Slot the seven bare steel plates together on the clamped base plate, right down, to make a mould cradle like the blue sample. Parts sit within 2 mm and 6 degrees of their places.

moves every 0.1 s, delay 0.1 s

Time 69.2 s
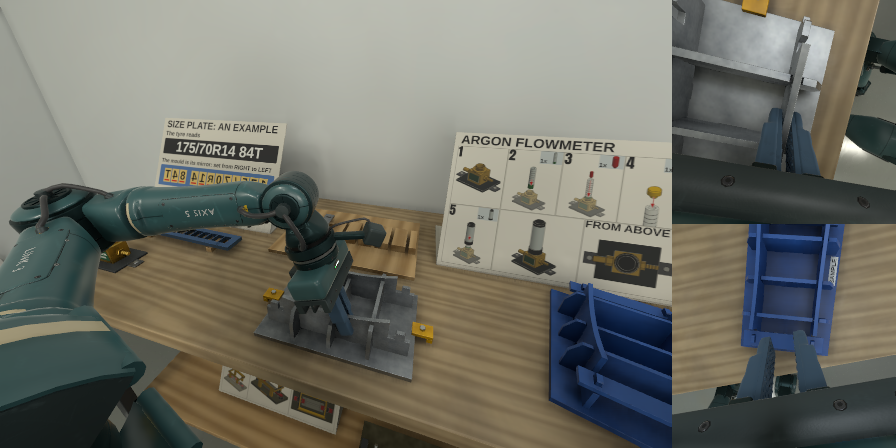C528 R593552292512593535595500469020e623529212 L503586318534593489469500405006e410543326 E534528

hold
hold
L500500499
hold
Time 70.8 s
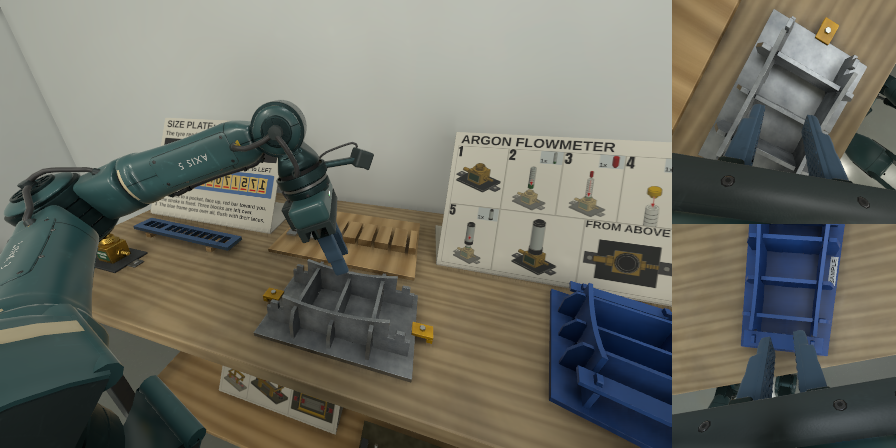C528 R593552292512593535595500469020e623529212 L500565338536593502504500400038e411539326 E534528

L495498535500482500500
L495498535500482500500
L495498535501482499500e503496501
L494499535501482499500e503496501
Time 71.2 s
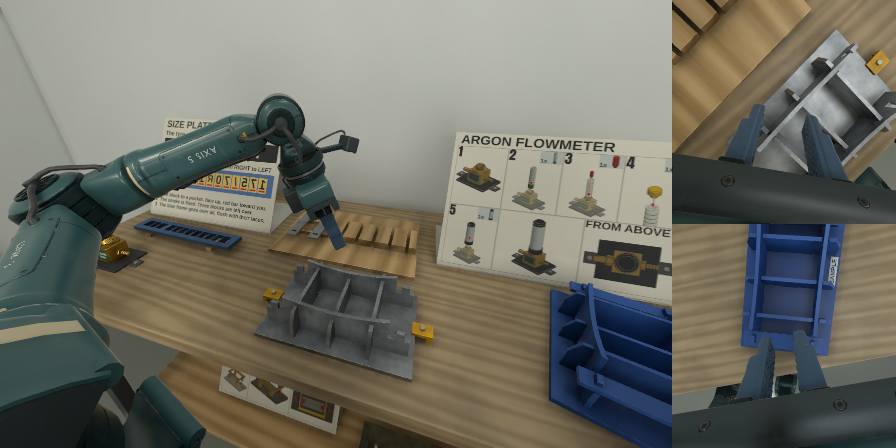C528 R593552292512593535595500469020e623529212 L498565351535593509527500404038e412539327 E534528

L494499534501482500500e504496502
L494500534500482500500e507498504
L495500535500482500500
L494501535501482500500
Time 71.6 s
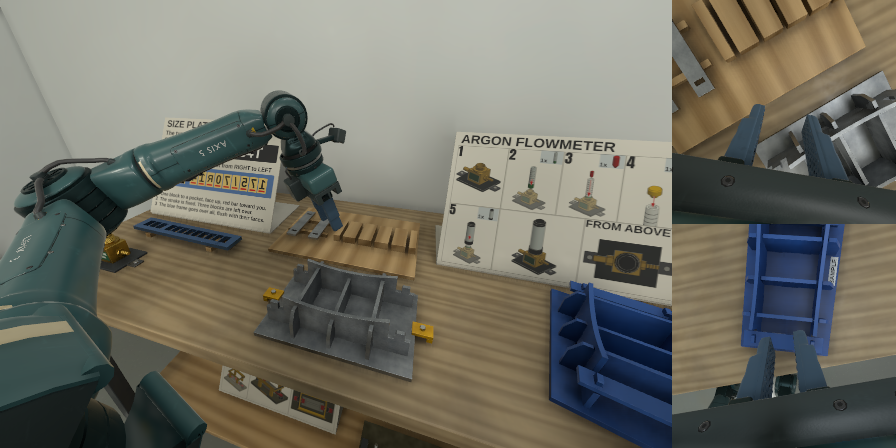C528 R593551292512593535595500469020e623529212 L496564369530593520555500416038e414537328 E534528

L494501535501482499500
L494501534501482499500
L494502534500482500500
L494503534500482500500
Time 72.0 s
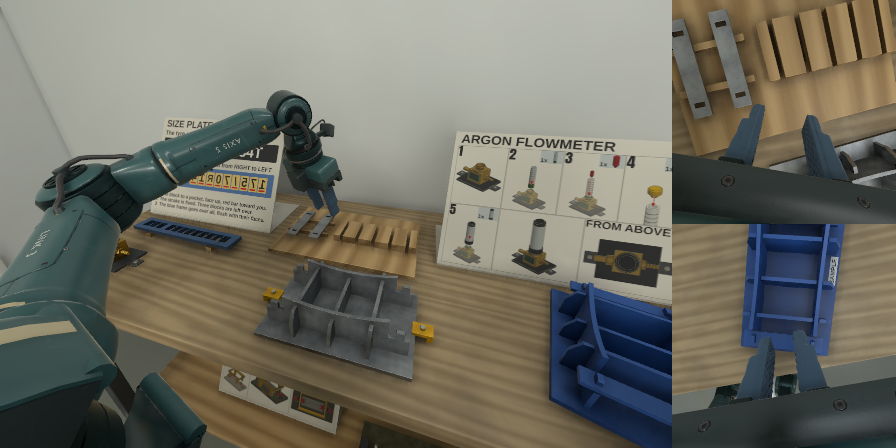C528 R593551292512593535595500469020e623529212 L493565384524593528575500434038e419536331 E534528

L493504535501481500500
L493507535501481500500
L494510534501482500500
L495517529501485500500
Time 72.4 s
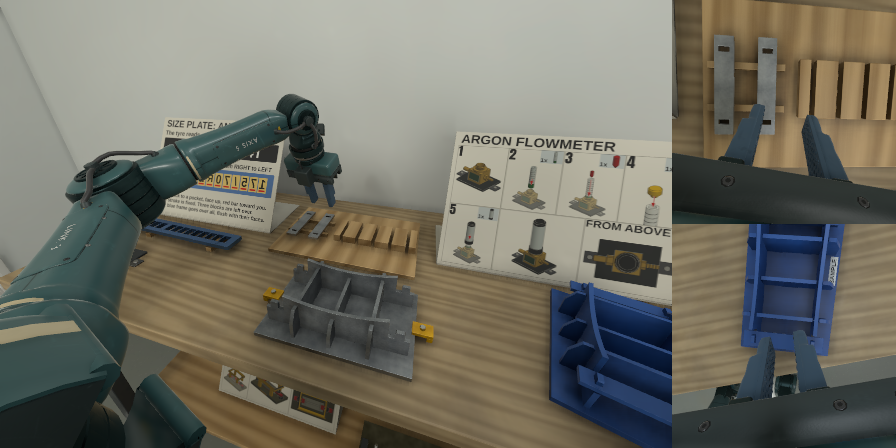C528 R593551292512593535595500469020e623529212 L490568397516593533589500455038e424536333 E534528

L496526521500489499500
L498528513500493499500
L499522506
L500513501
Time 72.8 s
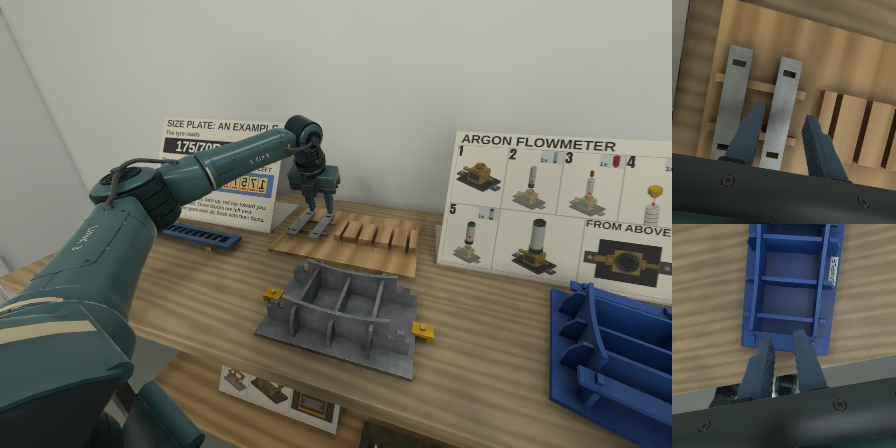C528 R593551292512593535595500469020e623529212 L489579405512593535595500468038e428540335 E534528

hold
hold
hold
L500507499
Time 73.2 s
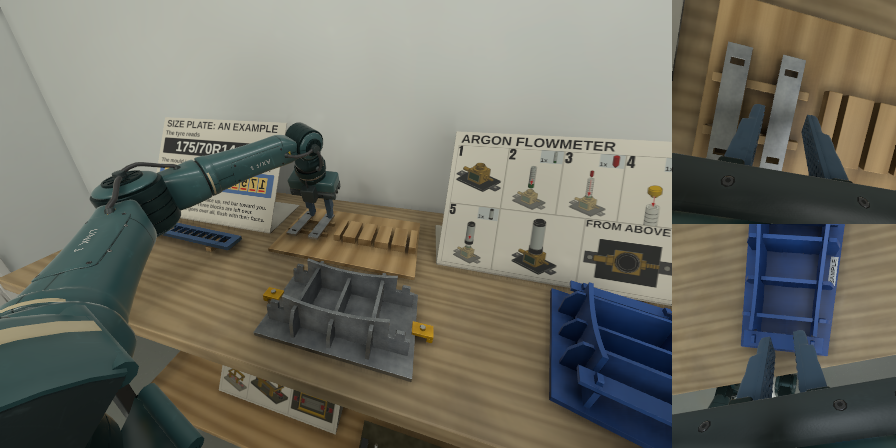C528 R593551292512593535595500469020e623529212 L489580405512593535595500468038e428540335 E534528

L501515499
L500519500
L500517500
L500513500e498501499
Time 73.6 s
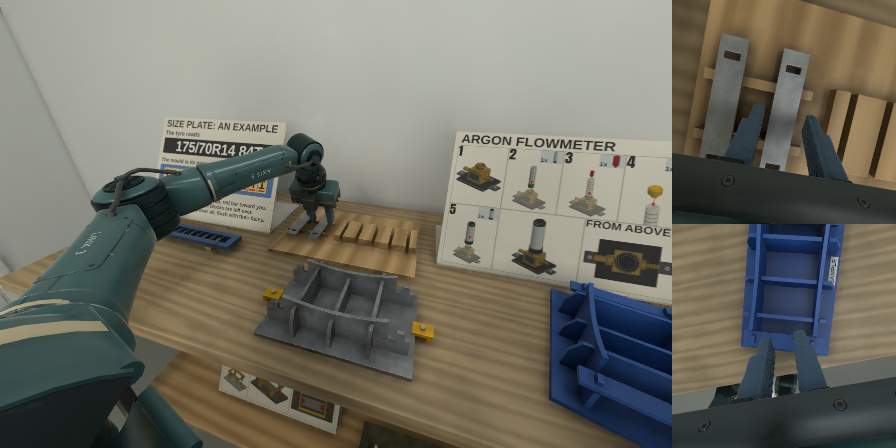C528 R593551292512593535595500469020e623529212 L489586405512593535595500468038e427542335 E534528

L500510500
hold
L500502500
hold
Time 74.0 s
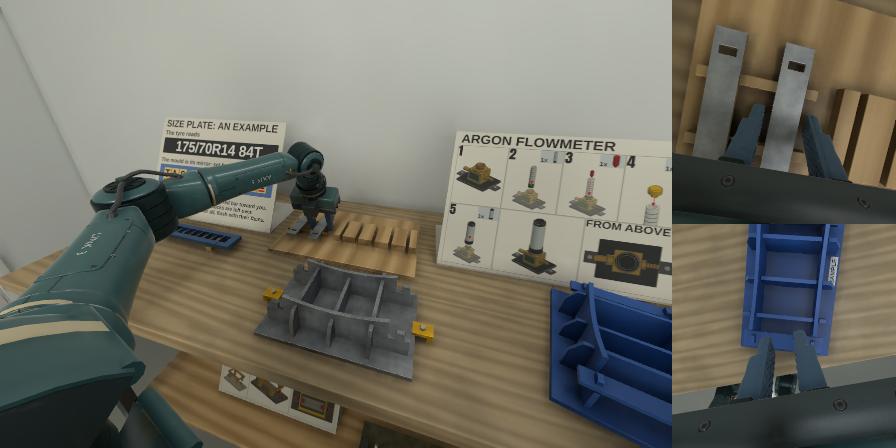C528 R593551292512593535595500469020e623529212 L489590405512593535595500468038e427543335 E534528

hold
L500500500500500500462
hold
hold
hold
